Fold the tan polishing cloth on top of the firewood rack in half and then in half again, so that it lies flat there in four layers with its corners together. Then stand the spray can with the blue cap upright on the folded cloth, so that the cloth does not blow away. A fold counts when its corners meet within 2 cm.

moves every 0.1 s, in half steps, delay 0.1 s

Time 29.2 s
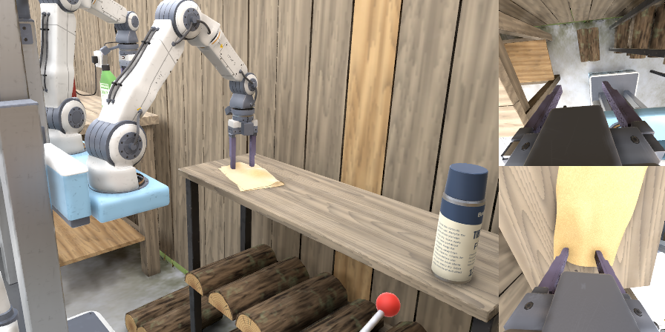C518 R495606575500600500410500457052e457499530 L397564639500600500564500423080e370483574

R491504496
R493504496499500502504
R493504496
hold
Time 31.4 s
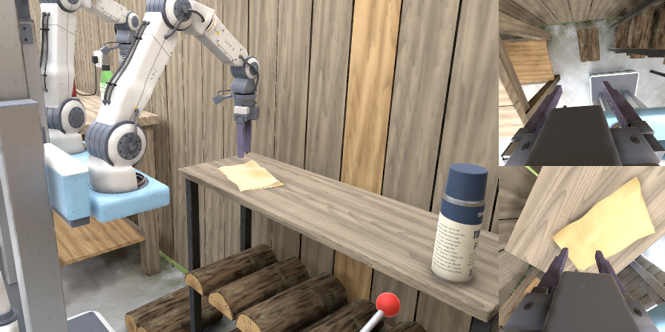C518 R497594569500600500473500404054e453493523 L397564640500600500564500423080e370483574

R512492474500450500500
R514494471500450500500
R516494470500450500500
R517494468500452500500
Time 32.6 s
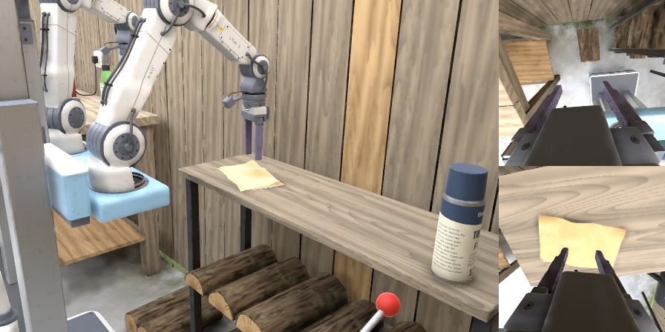C518 R503592556500600500543500410054e454491516 L397564640500600500564500423080e370483574

R504540498500510500500
R505576496500516500500
R504584493499518502500
R502562497500510500500
R501538498
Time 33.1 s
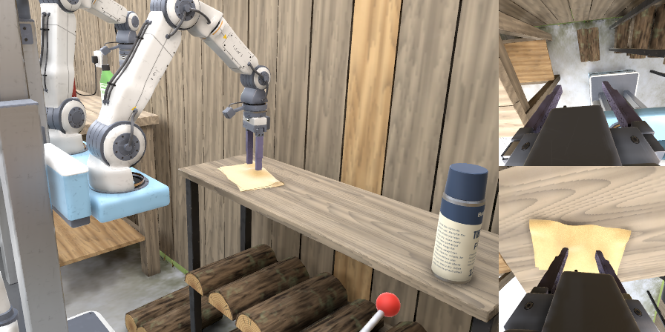C518 R504602555499600500536500407054e458494519 L397564640500600500564500423080e370483574

R500528500
R500518500
hold
R500504500500500500497
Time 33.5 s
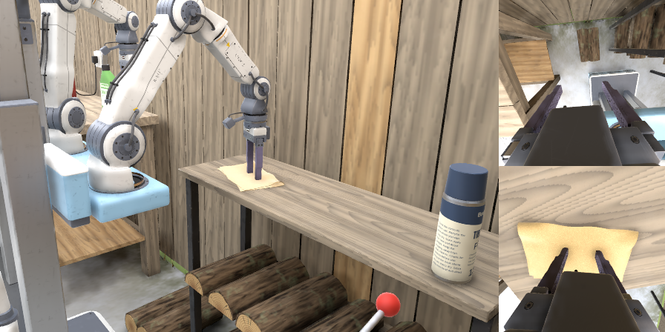C518 R504606555500600500536500407054e460495520 L397564639500600500564500423080e370483574

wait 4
R500506500
hold
hold
R500506500500500500490
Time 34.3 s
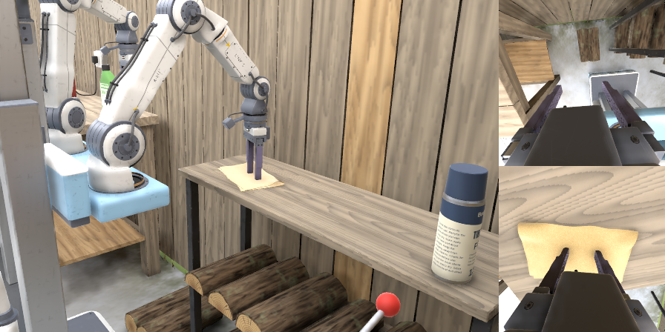C518 R504606555500600500536500407051e460495520 L397564639500600500564500423080e370483574

hold
hold
hold
R498506499499500502490
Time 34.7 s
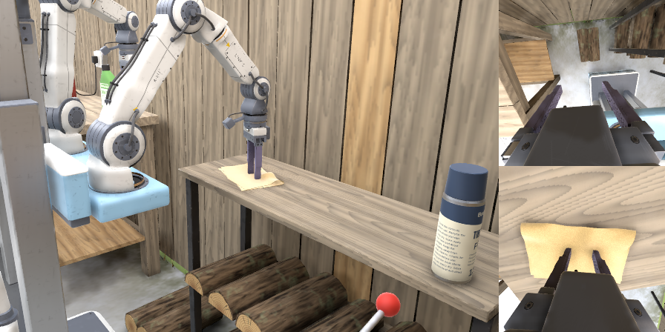C518 R504606555500600500536500407042e460495520 L397564639500600500564500423080e370483574

hold
R498506499500500500497
R498506499500500500500
R498506499500500500490
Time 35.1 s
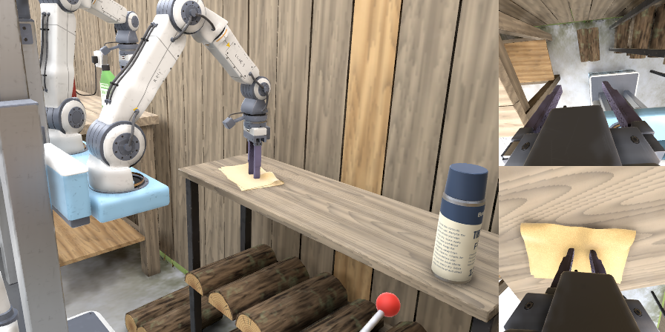C518 R504606555500600500536500407030e460495520 L397564639500600500564500423080e370483574

hold
R498506499499500502490
hold
R499506497499500502497
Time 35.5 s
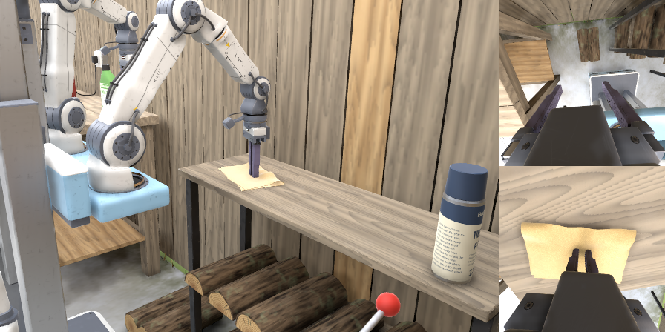C518 R504606555500600500536500407012e460495520 L397564639500600500564500423080e370483574

hold
R499506497500500500495
hold
hold
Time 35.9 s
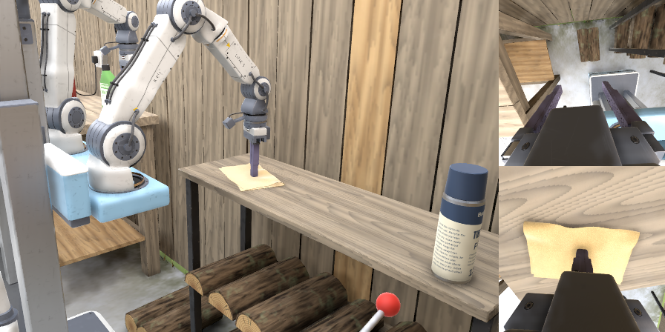C518 R504606555500600500536500407000e460495520 L397564639500600500564500423080e370483574

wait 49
R499492497
R501480498499500502519
R506470502496500509500
R513468506493500517539
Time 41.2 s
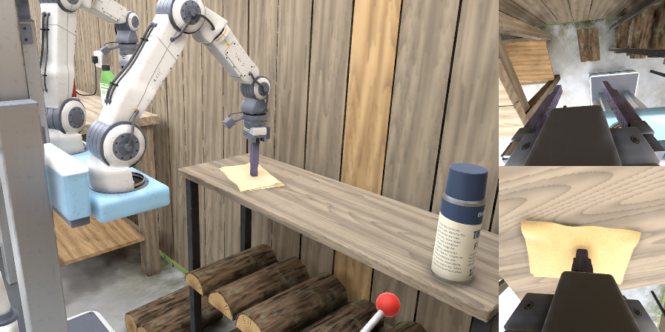C518 R504605555499600500536500407013e459495519 L397564639500600500564500423080e370483574

R517472507491500525500
R519474508489500527519
R519472508489500527500
R519474508491500525500
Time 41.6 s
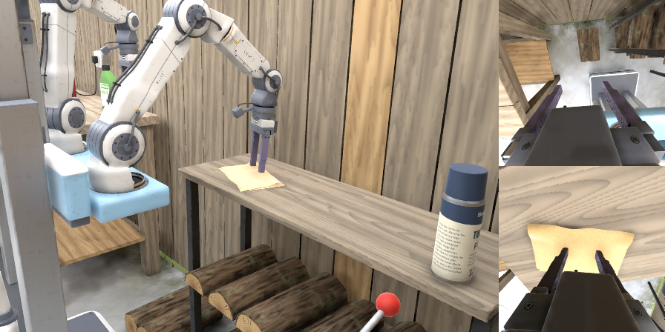C518 R506600556486599495536500407058e465499522 L397564640500600500564500423080e370483574

R514482504492500519500
R506490502
hold
hold
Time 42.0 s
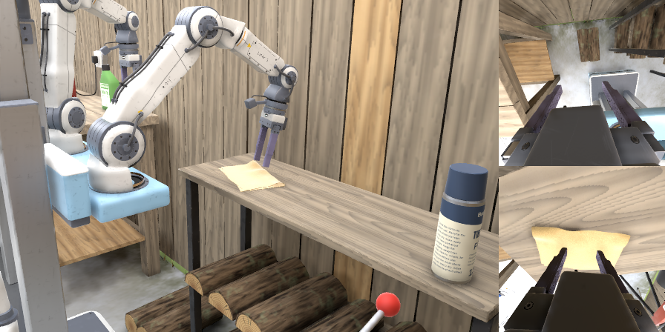C518 R509597557477597491536500407058e469503524 L397564640500600500564500423080e370483574

R500500500
hold
R501510498
R504526498500504500500
R503538495
R504536498
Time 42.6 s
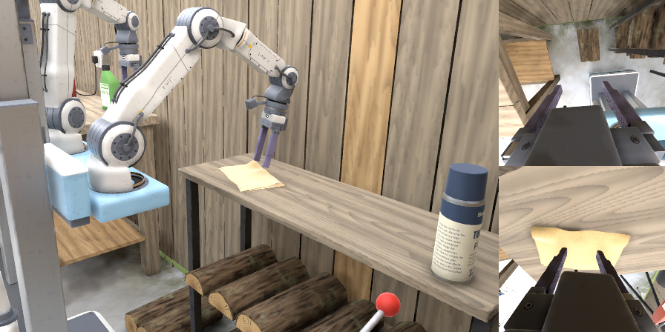C518 R509598557476597491535500406058e470504524 L397564640500600500564500423080e370483574

R501528498
R500524500
R500522500
R500522500
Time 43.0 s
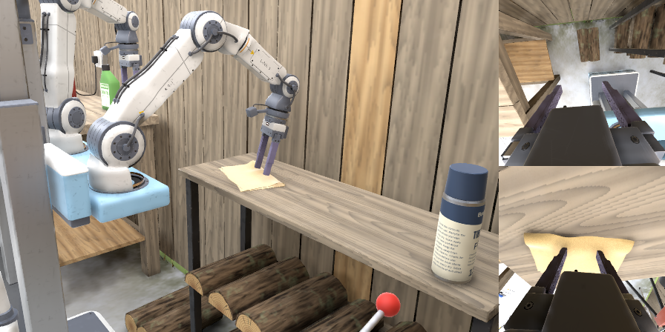C518 R509603556476597491534500406058e472506525 L397564640500600500564500423080e370483574

R500518500
hold
hold
hold
